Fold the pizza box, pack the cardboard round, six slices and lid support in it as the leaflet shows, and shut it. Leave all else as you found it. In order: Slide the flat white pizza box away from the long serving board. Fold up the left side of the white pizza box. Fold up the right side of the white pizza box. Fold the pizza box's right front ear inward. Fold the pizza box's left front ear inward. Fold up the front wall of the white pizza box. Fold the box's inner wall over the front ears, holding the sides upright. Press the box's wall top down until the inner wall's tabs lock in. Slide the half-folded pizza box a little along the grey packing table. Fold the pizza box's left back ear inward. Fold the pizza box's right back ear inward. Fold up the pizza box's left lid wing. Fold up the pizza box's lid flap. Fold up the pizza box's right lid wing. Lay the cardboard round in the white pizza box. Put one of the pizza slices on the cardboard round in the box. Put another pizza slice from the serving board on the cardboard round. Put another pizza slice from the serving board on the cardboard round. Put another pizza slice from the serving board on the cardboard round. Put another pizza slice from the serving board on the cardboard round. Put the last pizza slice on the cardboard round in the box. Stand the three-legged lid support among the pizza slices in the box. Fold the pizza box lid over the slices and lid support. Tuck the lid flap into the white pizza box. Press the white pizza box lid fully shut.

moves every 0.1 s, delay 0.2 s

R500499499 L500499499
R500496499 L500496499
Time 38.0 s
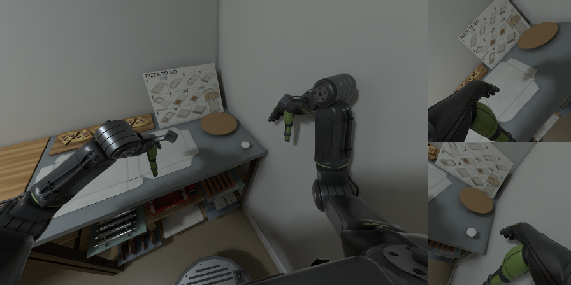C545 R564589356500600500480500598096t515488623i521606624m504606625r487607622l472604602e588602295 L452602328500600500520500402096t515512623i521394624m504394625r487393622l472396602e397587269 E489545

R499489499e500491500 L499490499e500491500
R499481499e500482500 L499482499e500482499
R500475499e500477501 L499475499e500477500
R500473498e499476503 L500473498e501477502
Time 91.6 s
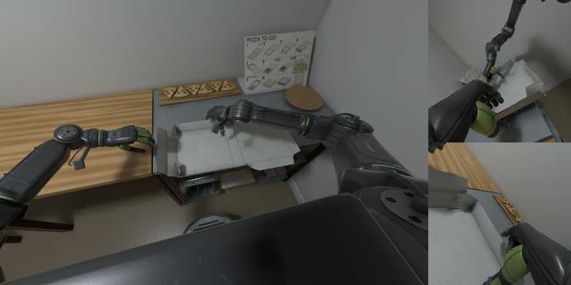C557 R503632361492598516438482577071t515487623i515603625m506544575r490540566l478539560e594583307 L435625323544589513415545474033t515477625i521430625m504428625r488428622l472427609e382586240 E487556

R501503509506515506500 L498499499501502500500t501490498i500505499m500502499
R502517506504510504500 L497499498t500502501i500498501m500501501
R501529502502504502500e493515493 L498498499500502499500
R501527500 L498499499500502499500
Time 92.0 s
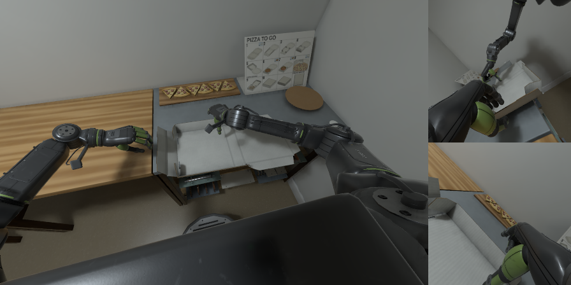C557 R502635365487596525457472586071t515488623i515603625m506544575r490540566l478539560e591591304 L434625322544589513414546476022t516470624i521434625m504431625r488431622l472429609e383586240 E487556

R500520499 L498499499500502500500i500499500
R501514498 L498499498500502500500
R501509498500499500500 L498500498500502499500
R499508496500494500500 L500509499
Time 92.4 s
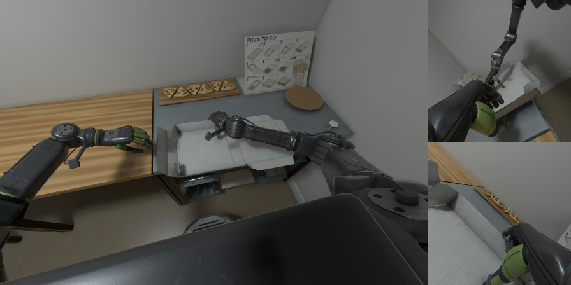C557 R502644366487596526458470586072t515487623i515605624m506544575r490540566l478539560e589594302 L433625322545588511414547479028t515474625i521432626m504431626r488431622l472429609e383586241 E487556

R497508494500487499500i501502499 L503519500500500499500
R497508493500484499500 L506524501501500498500e507510503
R497508493500484500500 L508522502501500497500
R497508492500483500500 L512513502501500497500
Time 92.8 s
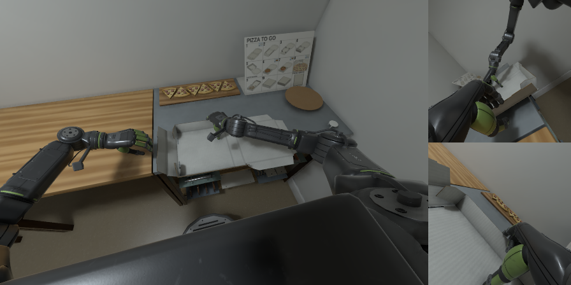C557 R500644365484596523445471578072t516488623i514606623m506544575r490540566l478539560e591591304 L434632323548587511415549480028t515475625i521431626m504431626r488431622l472429609e385590243 E487556

R497507492501484500500t499500500 L518504502501500497500
R499507494501490500500t498500500i503500501 L525494503501500497500m500499500
R501508496500496500500t497500500 L532490504500500498500
Ri504500501 L536491506m500498500
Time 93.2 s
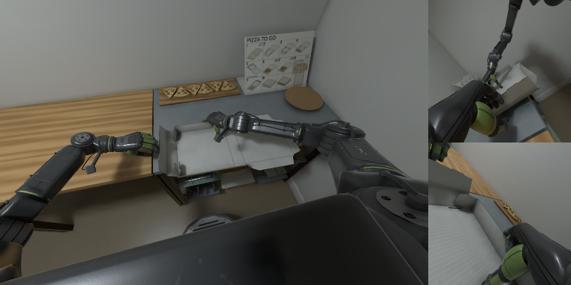C557 R498644363479596520431471566072t517488623i514606623m506544575r490540566l478539560e592585307 L441634324553584513418554481027t515475625i521431626m504432625r488431622l472429609e388593244 E487556

Rt498499500 L536495506499500503500e506501512
L533499506498500507500e504497514
Ri502497501 L530502505498500510500e504495516
R503507497t497499499i501497501 L522503503498500512500
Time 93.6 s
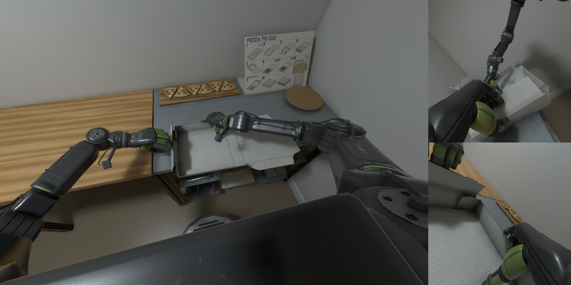C557 R498644363479596520430471566073t516488623i516608623m506544575r490540566l478539560e592585307 L457632327548587511415549480028t515475625i521433625m504430625r488431622l472429609e391594249 E487556

Ri501497501 L515505501497500513500i500498500m500501500
Ri501496501 L510506501497500514500
R503505497 L508507501497500513500i501496501
R503497497 L505505500498500508500
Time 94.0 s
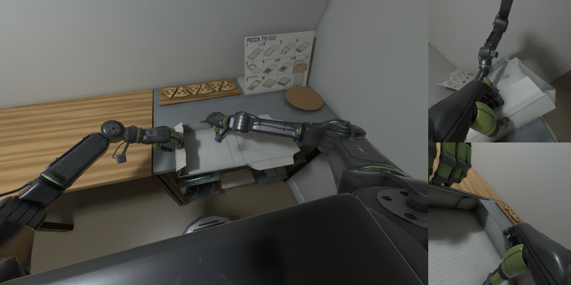C557 R498644363478595520430470565073t515488623i516607623m506544575r490540566l478539560e592585307 L461633328532594508408533478027t515475625i521434625m504431625r488431622l472429609e391590255 E487556

R503486497i501496502 Li501495502
R502473498t500500501e506481507
R501465497499500499500t502500500i500502499 L500503499500500501500i500495501
R500474485495504497500t502500500i499503499 Li499494501
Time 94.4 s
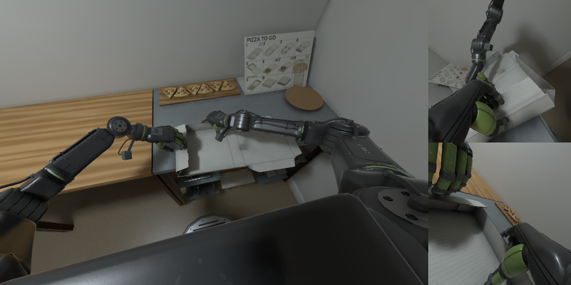C557 R499636362479596520430471565070t514488623i517602625m506544575r490540566l478539560e594581307 L462634328526596506406527478027t515475625i522433625m504431625r488431622l472429609e391588257 E487556

R500489472491508494500
R500496467489510493500
R499496466489510493500
R498496466489510493500
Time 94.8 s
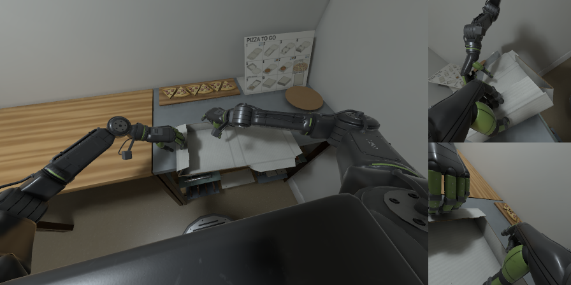C557 R499632352487599511436484575072t515488623i516605624m506544575r490540566l478539560e595578309 L462634329526596506406527478029t515475625i521430626m504431625r488431622l472429609e392588258 E487556

R498497467489510492500e487500508
R499498466489510492500e484499509 Li500498500
R499498466488511493500e483501508
R499498467488511493500e481502508
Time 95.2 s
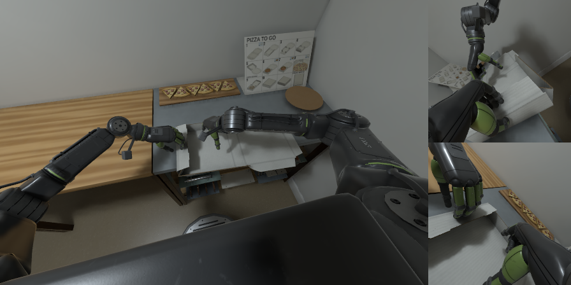C557 R499631337499600495448504585072t515488623i516605624m506544575r490540566l478539560e590579312 L462634329526596506406527478029t515475625i521430626m504431625r488431622l472429609e392589258 E487556

R499499468489510492500
R499503469489509493500 Li500499501
R499510472490508494500
R500520482494505496500
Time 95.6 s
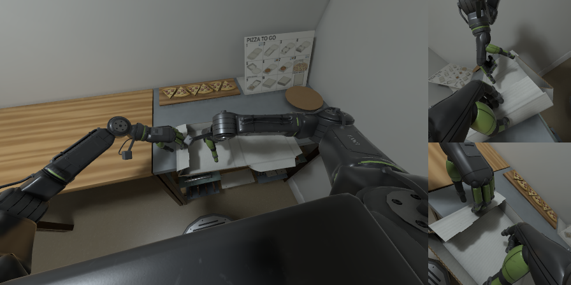C557 R499631322507597478463523590072t515488623i516605624m506544575r490540566l478539560e582581314 L462634329526596506406527478029t515475625i521430625m504431625r488431622l472429609e392589258 E487556

R501527493498502498500
R501525498 Li499500500
R501519498
R501513499
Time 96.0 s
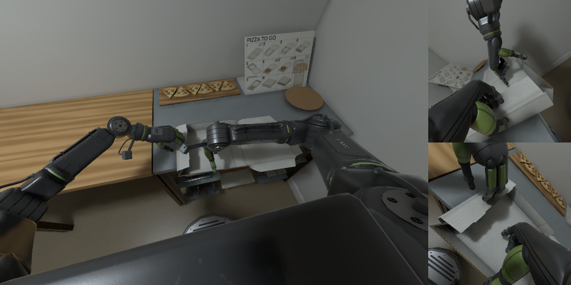C557 R499641317510595472469530590072t515488623i516605624m506544575r490540566l478539560e579586312 L462634329526596506406527478029t515475625i521430626m504431625r488431622l472429609e392589258 E487556

R501510499500499500500
R503506501500493500500 Li501500500
R506506503499486500500i501502500 Li501500500
R508506504498483499500t499502501i501503499e511490502
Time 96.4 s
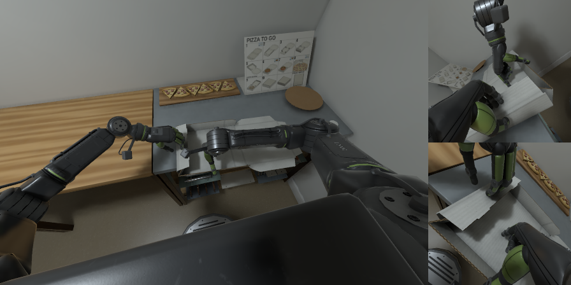C557 R499645318511596474464528589073t516486622i514604624m506544575r490540566l478539560e580588312 L462634329526596506406527478029t515475625i520430626m504431625r488431622l472429609e392589258 E487556

R509505504498483499500t498503501i502504499 Li501501500
R508505504498483499500i503505498
R508505504498482498500t497505501i503506498
R508505503498482498500 Li500501500
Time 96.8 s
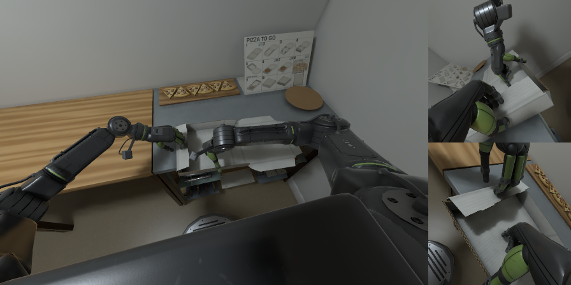C557 R502645320516596478443527578072t517486622i513602625m506544575r490540566l478539560e585583312 L462634329526596506406527478029t515475625i521431625m504431625r488431622l472429609e392589258 E487556

R508505503498484499500t496504501i504507498
R506505501498489499500
Rt495504500i505506498
Rt494504500i505504499
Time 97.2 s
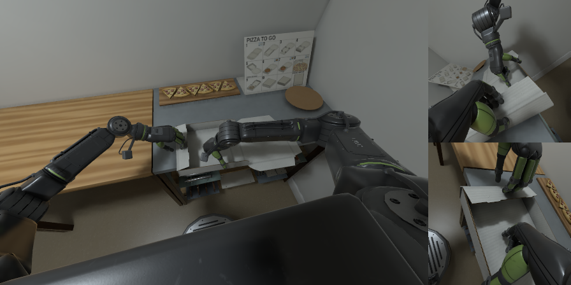C557 R504645322520596483428527564073t518487623i514606623m506544575r490540566l478539560e588580312 L462634329526596506406527478028t515475625i521431625m504431625r488431622l472429609e392589258 E487556

hold
Rt494504500i505503499
Rt494504501
Rt494503500i505502500
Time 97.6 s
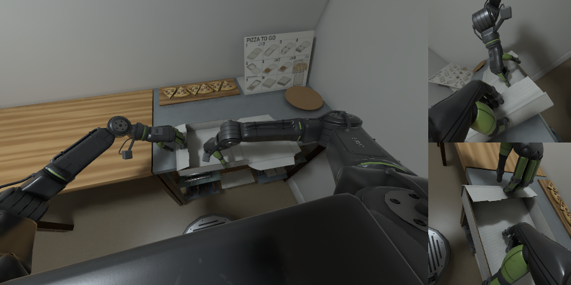C557 R504645322520596483428527564071t516490623i514607623m506544575r490540566l478539560e588580312 L462634329526596506406527478028t515475625i521432625m504431625r488431622l472429609e392589258 E487556

Ri505502500
hold
Ri505501500
Li500499501
Ri505499500
